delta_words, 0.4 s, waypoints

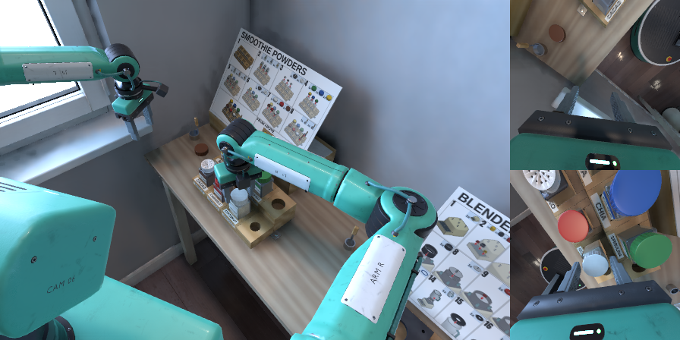R -29 711 536, 0 100 0, 92 0 39, 57. L -312 633 712, 1 100 0, -35 0 -94, 62. Base. Camera 1624, 2 75 66, 100 -2 0

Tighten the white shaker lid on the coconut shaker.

R up 1 ccw 8 L right 0 tipaway 0 B500500500
